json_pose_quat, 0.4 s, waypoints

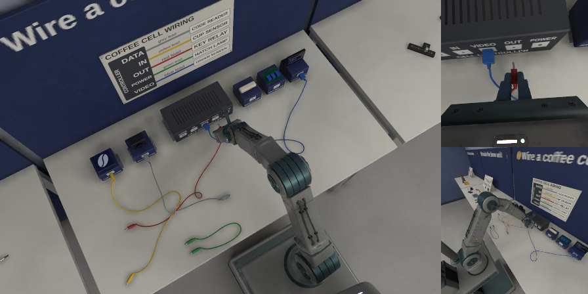R 659 10 51, 51 1 -86, 0 -100 -1, 10. Base. Camera 122 312 1441, 32 -17 -93, -49 -87 -1
{"arm": {"position": [0.659, 0.010, 0.051], "rotation": [0.003, -0.964, -0.001, -0.266], "gripper": 0.010}, "base": [0.000, 0.000, 0.000]}

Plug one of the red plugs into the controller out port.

{"arm": {"position": [0.667, 0.009, 0.050], "rotation": [0.004, -0.964, -0.001, -0.267], "gripper": 0.000}}
